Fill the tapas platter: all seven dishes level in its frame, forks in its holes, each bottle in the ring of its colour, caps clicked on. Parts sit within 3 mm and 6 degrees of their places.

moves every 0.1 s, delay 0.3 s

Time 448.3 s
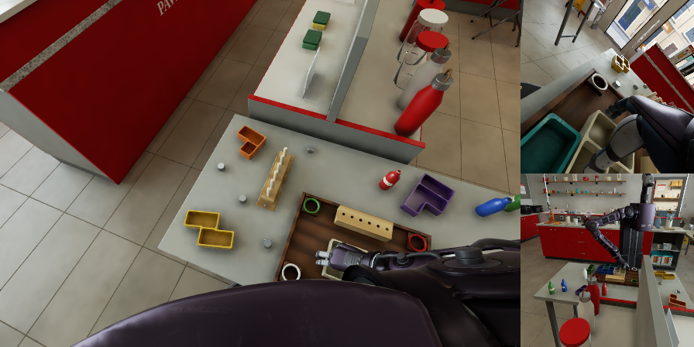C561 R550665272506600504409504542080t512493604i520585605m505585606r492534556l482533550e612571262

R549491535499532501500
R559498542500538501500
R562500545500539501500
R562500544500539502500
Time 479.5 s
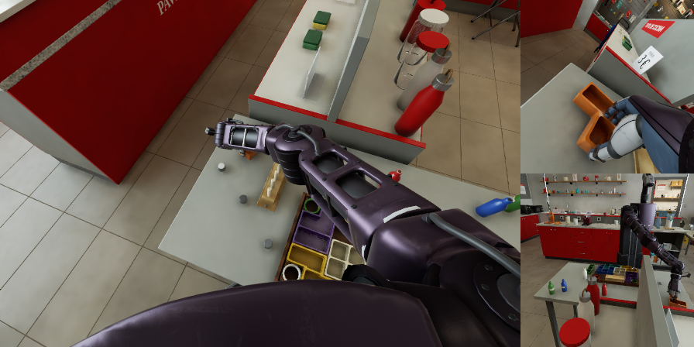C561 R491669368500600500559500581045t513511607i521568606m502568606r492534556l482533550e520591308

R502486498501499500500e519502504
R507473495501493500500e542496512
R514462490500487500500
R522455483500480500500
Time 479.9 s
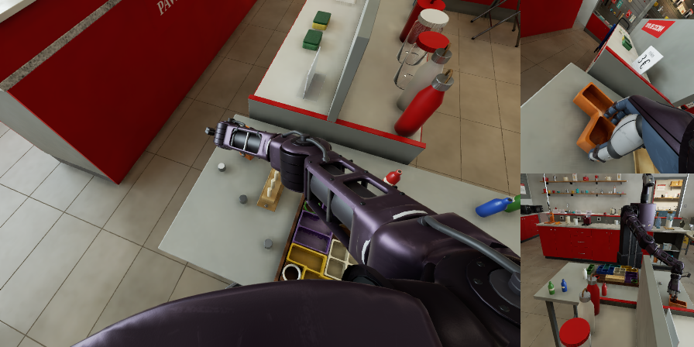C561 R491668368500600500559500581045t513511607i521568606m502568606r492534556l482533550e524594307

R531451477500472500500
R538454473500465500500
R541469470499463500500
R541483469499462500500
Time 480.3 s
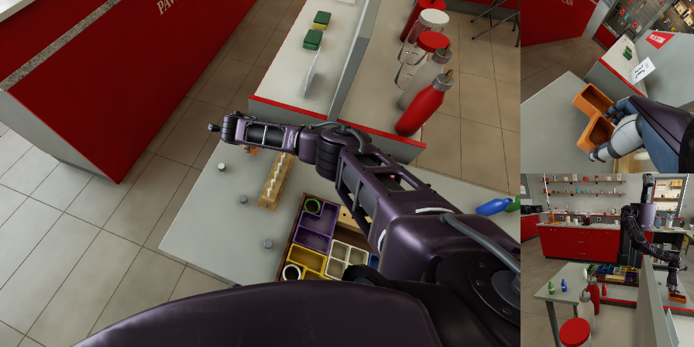C561 R496657364500600500547500588045t513511607i521568606m502568606r492534556l482533550e541592310

R540494468499462500500
R540497468499461500500
R540499469499462500500
R541499469499461500500e547468470
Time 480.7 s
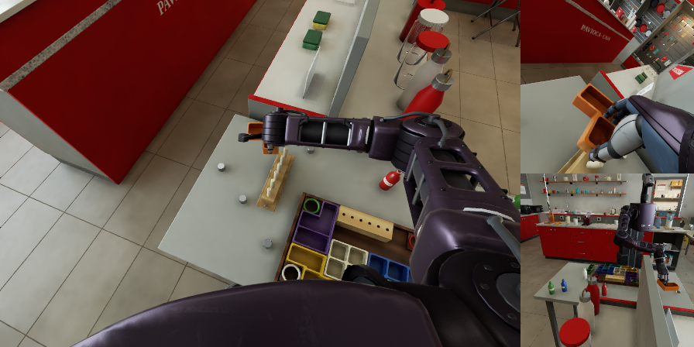C561 R510644354500600500502500600045t512511607i521568606m502568606r492534556l482533550e572583307

R541500469499461500500e539466472
R539500471499463500500e530465477
R533499475499468501500
R527499480499473501500
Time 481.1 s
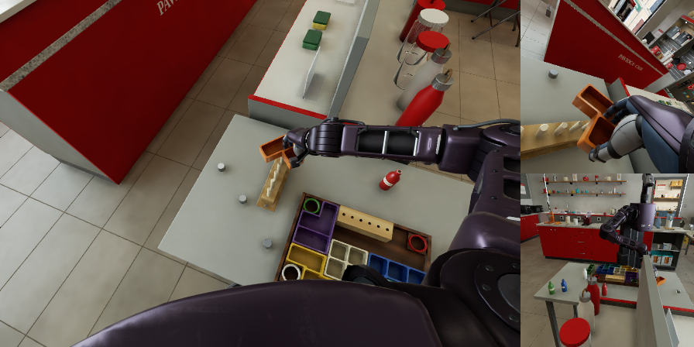C561 R528643341501600499447501585045t512511607i522568606m502568606r492534556l482533550e597570293

R525499482499476501500
R525500484500478500500
R524499484500479500500e511498483
R523499483500478500500e512508478
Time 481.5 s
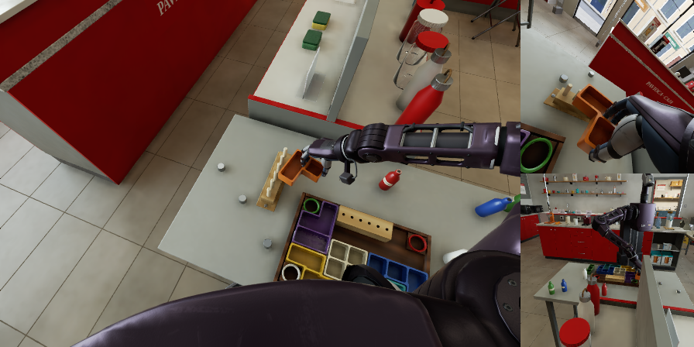C561 R540644332501600498417502556045t512511607i522568606m502568606r492534556l482533550e603559288

R526499479500474500500
R533499475500468500500
R537499472500464500500
R539499471500462500500
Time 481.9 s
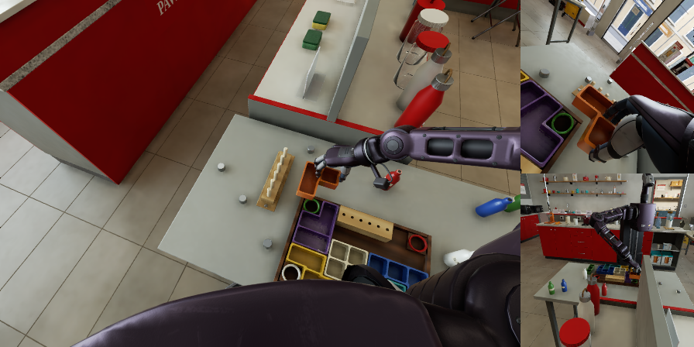C561 R549644327501600498406502534045t512511607i522568606m502568606r492534556l482533550e606559283

R540499471500462500500
R541499471500461500500
R541500471499461499500
R541500471499462499500
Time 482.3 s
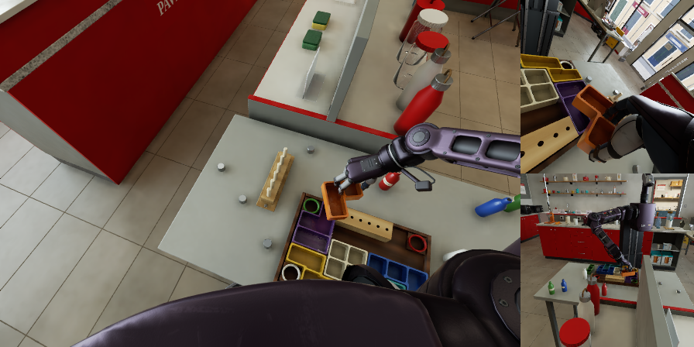C561 R563644317502600500401502490045t512511607i522568606m502568606r492534556l482533550e610560276

R541500471500462498500
R541501470500461498500
R538509472500464498500
R533519475499468499500
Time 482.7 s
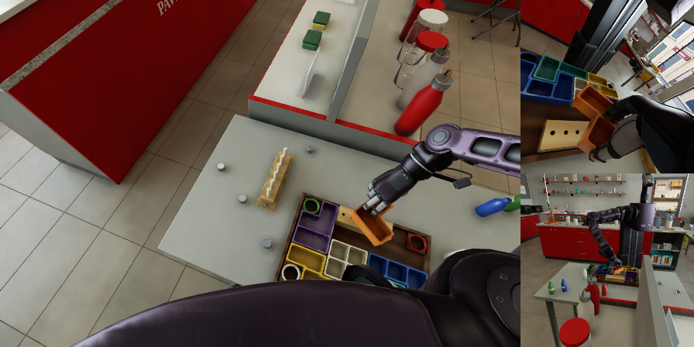C561 R580644304501600501422501438045t512511607i522568606m502568606r492534556l482533550e612558271

R524524483500477499500
R513522491500487499500
R505514496500494499500
R501506499
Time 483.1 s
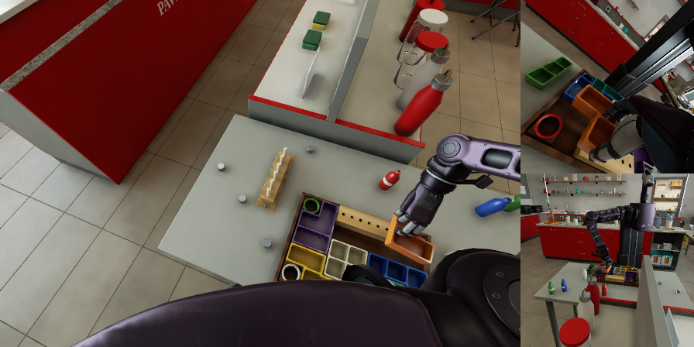C561 R593647295501600502453502412045t512511607i522568606m502568606r492534556l482533550e612559270

R500501499
hold
hold
R499501500499501498500
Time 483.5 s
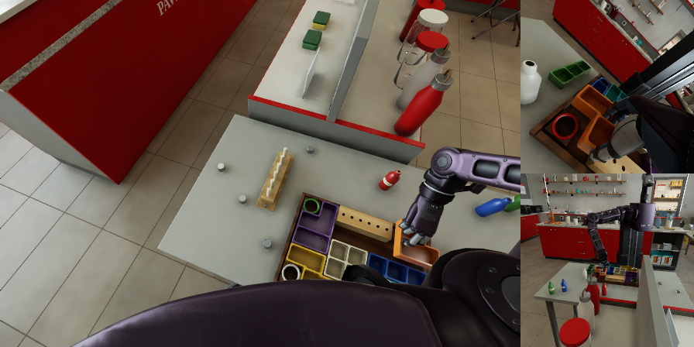C561 R597653293501600502465502407045t512511607i522568606m502568606r492534556l482533550e611561271

R498503500497502496500
R497505499496503495500
R497506499496503495500e495503512
R498506499
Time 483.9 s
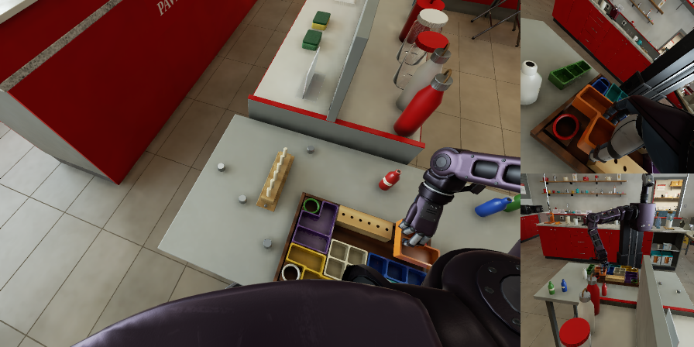C561 R597654293504600501463502407045t512511607i522568606m502568606r492534556l482533550e611561272

R499506501499500498500
R499507500
R499509499
R499508499
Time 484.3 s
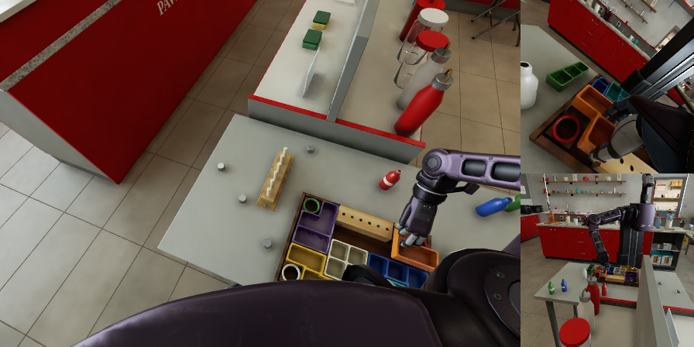C561 R597656292508600497461500408045t512511607i522568606m502568606r492534556l482533550e609562276

R499506499
R499503500
hold
hold
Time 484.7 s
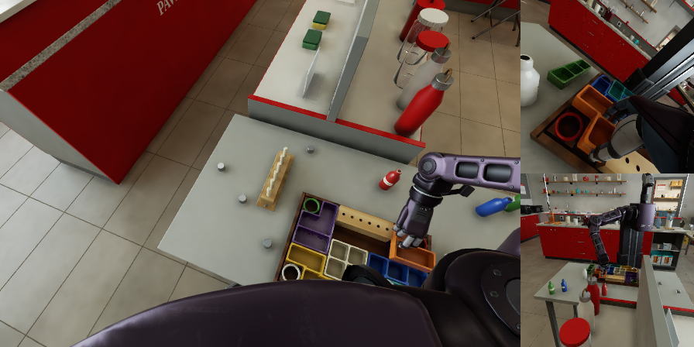C561 R597659292509600497461500408045t512511607i522568606m502568606r492534556l482533550e608564277

hold
R499502500
R498506500
R498511500
R499513500
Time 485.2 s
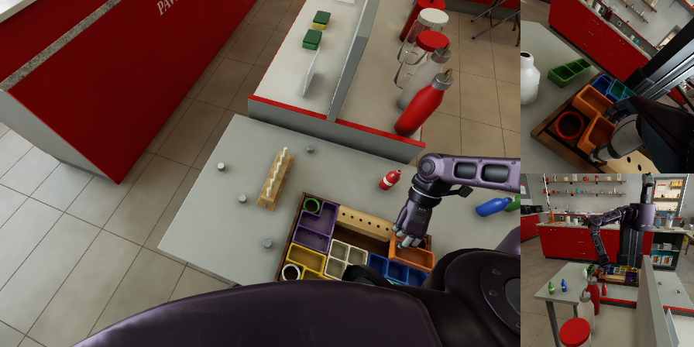C561 R597660292509600497461501408045t512511607i522568606m502568606r492534556l482533550e608564278

R499510500
R499506499
hold
hold
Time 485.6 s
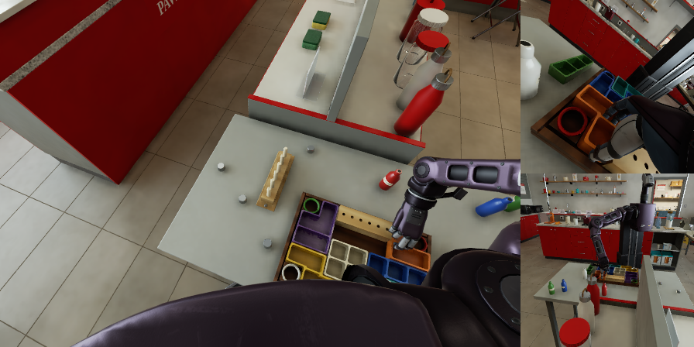C561 R597665292508600497461500408045t512511607i522568606m502568606r492534556l482533550e607567280

Rt501526497i499488499m500488498
R499501500t500509500i500496500m500496500
Rt500499500i500501500m500501500
Rt500497500i500503500m500503500
Rt500496500i500505500m500505500
Rt500489498i499519498m501519499
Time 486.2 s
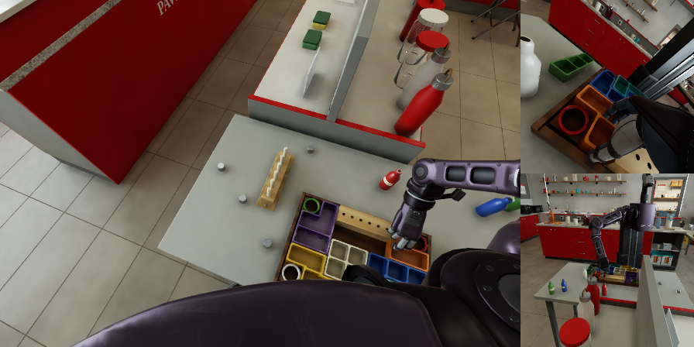C561 R597665292509600497461501408047t512510607i522568606m502569606r492534556l482533550e606568281

Rt500487497i499516499m502515499
Rt501487497i498510499m503510499
Rt501494499
Ri499499500m501500500
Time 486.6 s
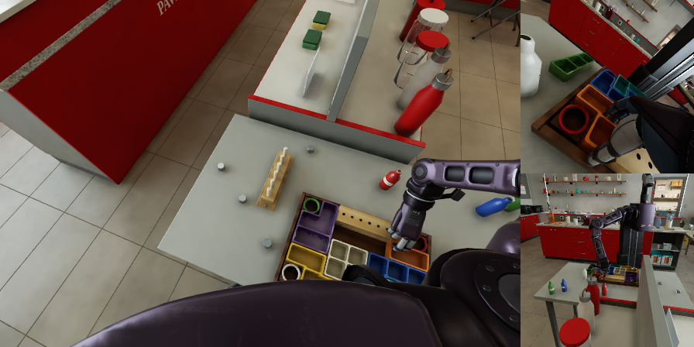C561 R597666292509600497461500408067t512502606i522581606m502581606r492534556l482533550e606568281

hold
hold
R499492499500501500500
R499482499
